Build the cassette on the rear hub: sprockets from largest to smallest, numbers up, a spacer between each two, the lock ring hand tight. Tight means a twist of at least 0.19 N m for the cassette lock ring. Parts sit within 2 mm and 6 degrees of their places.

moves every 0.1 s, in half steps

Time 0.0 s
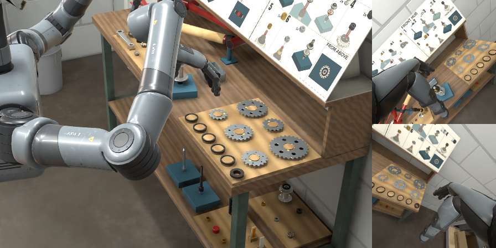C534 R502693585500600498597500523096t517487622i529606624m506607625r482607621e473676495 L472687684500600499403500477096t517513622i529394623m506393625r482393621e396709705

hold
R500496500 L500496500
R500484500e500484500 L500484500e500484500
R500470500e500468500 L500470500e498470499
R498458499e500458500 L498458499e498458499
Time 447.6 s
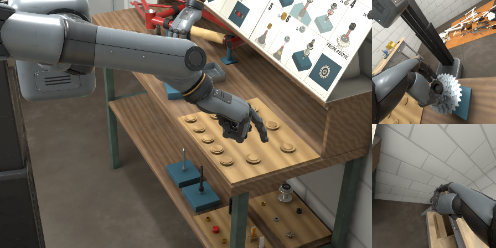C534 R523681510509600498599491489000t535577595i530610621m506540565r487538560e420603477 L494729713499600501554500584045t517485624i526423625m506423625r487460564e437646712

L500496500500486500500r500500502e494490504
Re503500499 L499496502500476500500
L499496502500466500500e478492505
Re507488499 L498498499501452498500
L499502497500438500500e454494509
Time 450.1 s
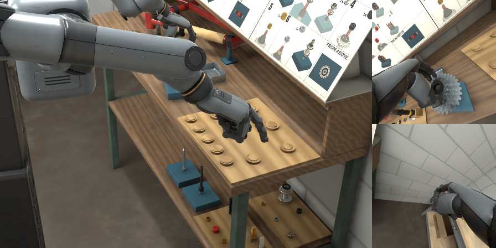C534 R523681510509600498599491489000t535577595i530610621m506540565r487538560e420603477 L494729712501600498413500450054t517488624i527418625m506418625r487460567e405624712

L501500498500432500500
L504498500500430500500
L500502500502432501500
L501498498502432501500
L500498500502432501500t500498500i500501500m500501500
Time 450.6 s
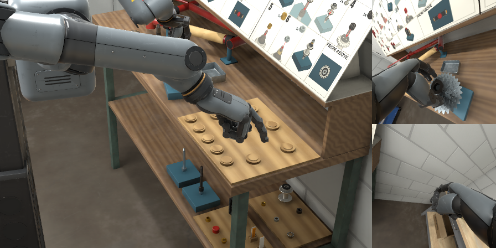C534 R523681510509600498599491489000t535577595i530610621m506540565r487538560e420603477 L494729712501600499467500406054t517488624i527418625m506418625r487460567e414630714

L502500501502442501500t500496500
L504502502500454500500t500499500e539516501
L504502500500466500500t500497500i500505500m500504500
L503502499500476500500t500497499i500502499m500502499
L501502498500488500500t500500499m500501500
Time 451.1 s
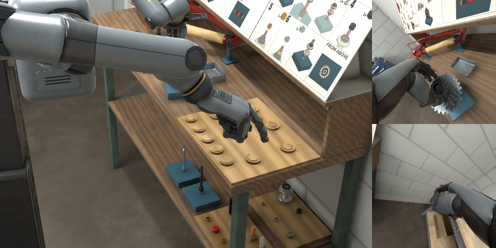C534 R523681510509600498599491489000t535577595i530610621m506540565r487538560e420603477 L494729712502600500507500400047t517484624i526422625m506421625r487460567e423634715

Lt500499500i500502500m500501500
Lt500496500i500504500m500503500r500500499
Lt500498500i500503500m500503500r500500501
Lt500496500i500505500m500505500r500500501
Lt500496500i500505500m500505500
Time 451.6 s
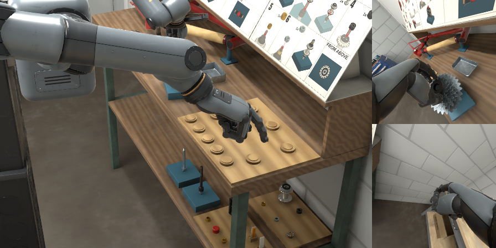C534 R523681510509600498599491489000t535577595i530610621m506540565r487538560e420603477 L494729712501600500509500400041t517482623i526425624m506424624r487460567e423635715

Lm500505500
Lt500501500i500505500m500505500
Li500499500m500505500
Lt501500500i500501500m500501500
L500500500500504500500t500495499i500502499m500501499r500500499
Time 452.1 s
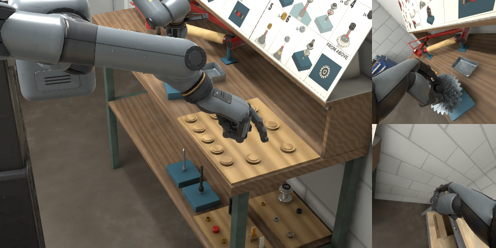C534 R523681510509600498599491489000t535577595i530610621m506540565r487538560e420603477 L494729712501600500508500400036t517481624i526428625m506430625r487460567e423635715

L500500500500510500500t500493499i500504499m500502499r500500497
L500502500500518500500
L500500500500526500500r500500497
L498500499500538500500r500500497
L499502497500548500500r500500497
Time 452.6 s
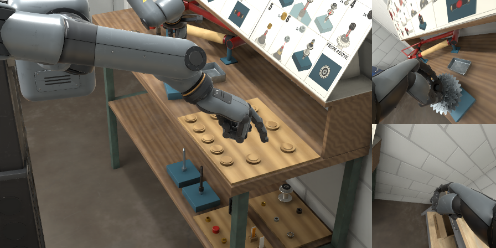C534 R523681510509600498599491489000t535577595i530610621m506540565r487538560e420603477 L494730712501600500487500401033t517479623i526429624m506431624r487460563e419633715

L499500497500552500500r500500497
L499500497500552500500
L501502498500552500500t500494499i500505499m500503499r500499498
L501502498498554499500r500499498
L500500500498554499500r500499498
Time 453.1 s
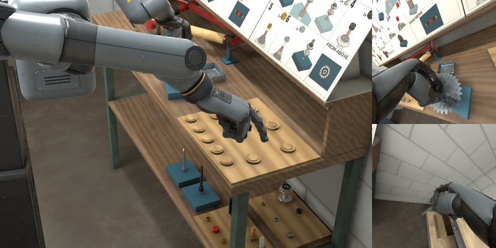C534 R523681510509600498599491489000t535577595i530610621m506540565r487538560e420603477 L494730712501600500441500419033t517479623i526429624m506431624r487459559e410627713

L501502498498554499500r500499498
L501502498498552499500r500499498
L501502498500552500500
L501502498500554500500
L501502498498554499500
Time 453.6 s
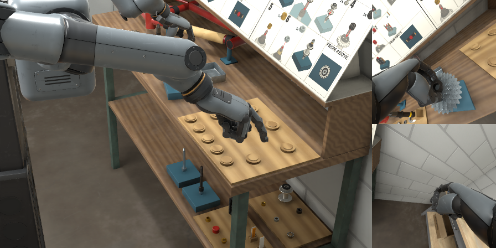C534 R523681510509600498599491489000t535577595i530610621m506540565r487538560e420603477 L494730712500600500409500458033t516479623i526429624m506430624r486458557e405624712

L501502498498552499500
L501500498498552499500
L501502498498552499500
L501502498500552500500
L501500498500554500500
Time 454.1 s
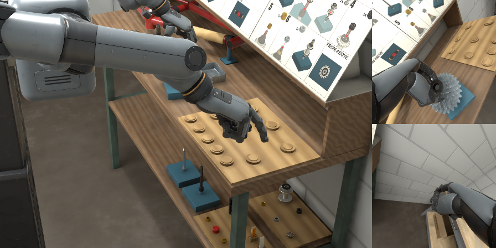C534 R523681510509600498599491489000t535577595i530610621m506540565r487538560e420603477 L494730713500600499400500502033t516479623i526429624m506430624r486458557e405624712

L503500499498554499500
L501500498497552501500
L501500498497552501500t502494499
L501502498500554500500t502496500i500503500m500502500
L499500497500554500500r500500501
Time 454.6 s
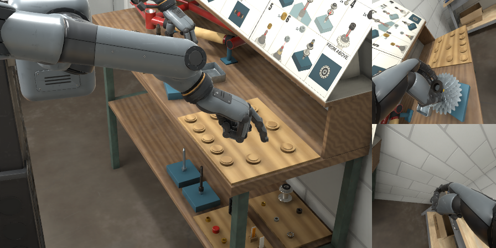C534 R523681510509600498599491489000t535577595i530610621m506540565r487538560e420603477 L494730713499600499416500555033t517479623i526429624m506431624r486458557e410629713

L499500497500552500500t501495500i500504500
L501500498500552500500t501494499
L500500500499552502500t500493499m500503499
L500500500499554502500r500500499
L500500500500554500500
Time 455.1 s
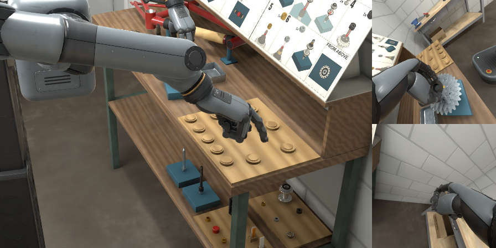C534 R523681510509600498599491489000t535577595i530610621m506540565r487538560e420603477 L494730713499600500454500589033t518479623i526430625m506431625r487458558e417635715

L500500500500552500500
L500500500499552502500
L500500500499552502500
L500500500500552500500
L500500500500552500500
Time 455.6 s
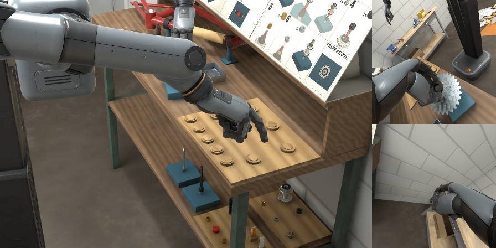C534 R523681510509600498599491489000t535577595i530610621m506540565r487538560e420603477 L494729713499600500502500600033t518479623i526430625m506430625r486458557e427641714

L498502499500554500500
L500502500502552501500
L500502500502546501500
L501500498499538502500
L501500498499528502500t499494499r500499500
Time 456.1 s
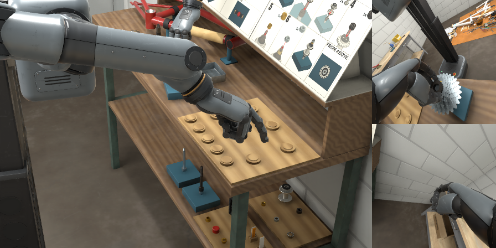C534 R523681510509600498599491489000t535577595i530610621m506540565r487538560e420603477 L494730713499600501543500590032t518479623i526430625m506431624r486458557e436644713

L500500500500518500500
L499500497500510500500
L499500497
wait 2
Lt499495499i500502499m500502499
Lt500499500i500501500m500501500
Lt500501500i500499500m500499500
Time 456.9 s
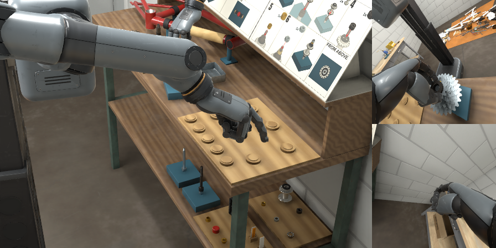C534 R523681510509600498599491489000t535577595i530610621m506540565r487538560e420603477 L494729713499600501554500584035t517481624i526429625m506430624r486457557e437644712

Lt500501500i500498500m500498500
Lt500502500i500497500m500497500
Lt500502500i500497500m500497500
Lt500504500i500496500m500496500
L500498500
Lt500501500i500497500m500496500r500502504
Lt500499500r500501505
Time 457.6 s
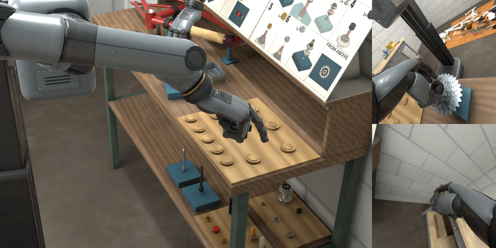C534 R523681510509600498599491489000t535577595i530610621m506540565r487538560e420603477 L494729713499600501554500584044t517485623i526424625m506425624r486457558e437644712

L500500500500498500500t500501500i500496500m500495500r500501505
L500498500500494500500t500504500i501494500m500494500r500501505
L500496500500486500500r500501504
L500496500500474500500m500498500r500501504
L499498502500462500500
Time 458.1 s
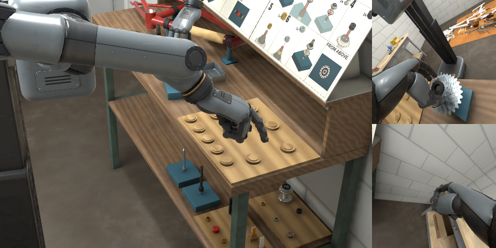C534 R523681510509600498599491489000t535577595i530610621m506540565r487538560e420603477 L494729713499600500544500590054t517488624i527418625m506418624r487459565e436644713

L499500502500448500500
L500500500501436498500
L500500500501432498500
L499500502500432500500
L499500502498432499500
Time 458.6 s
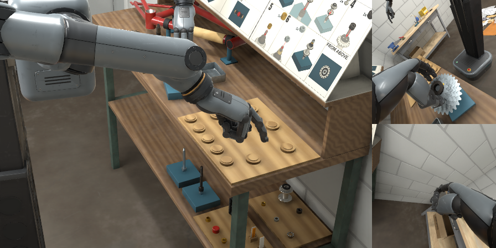C534 R523681510509600498599491489000t535577595i530610621m506540565r487538560e420603477 L494729713498600500487499599054t517488624i527418625m506418624r487460567e424640715

L500500500499430497500
L500500500501430498500
L500500500500432500500
L501500498500432500500
L501500498501432498500
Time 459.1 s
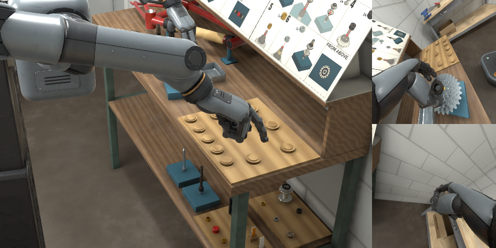C534 R523681510509600498599491489000t535577595i530610621m506540565r487538560e420603476 L494729713498600499434499576054t517488624i527418625m506418624r487460567e412632714

L500500500501432498500
L498500499501432498500
L498500499501430498500
L500500500501432498500
L501502498500440500500
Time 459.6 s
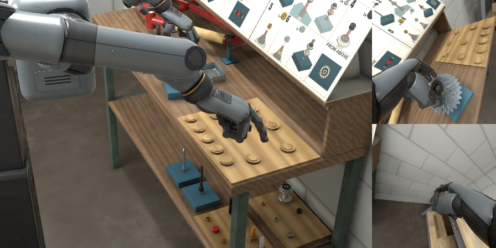C534 R523681510509600498599491489000t535577595i530610621m506540565r487538560e420603477 L494729713500600499401500514054t517488624i527418625m506418624r487460567e405624712

L501500498500446500500
L503498499500444500500
L500500500502438501500
L500498500502434501500
L501498498500432500500
